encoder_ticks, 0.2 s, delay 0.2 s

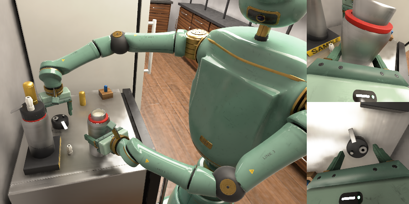R joints 88 45 -109 48 -101 82 -116, 558 -467 51, -1 -1 -100, 100 6 -1, 86. L joints 48 -6 -70 64 92 -22 135, 465 -258 86, 23 -94 -26, -97 -23 0, 78. Torso joints 393. Base. Camera 677 340 657, -51 -66 -55, -83 55 11
3050,2560,803,2592,901,2984,730,86,2593,1981,1253,2773,3091,1801,3588,78,393,0,0,2048

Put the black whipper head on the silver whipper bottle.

3014,2542,816,2554,915,2955,723,86,2593,1981,1254,2774,3092,1801,3587,68,393,0,0,2048
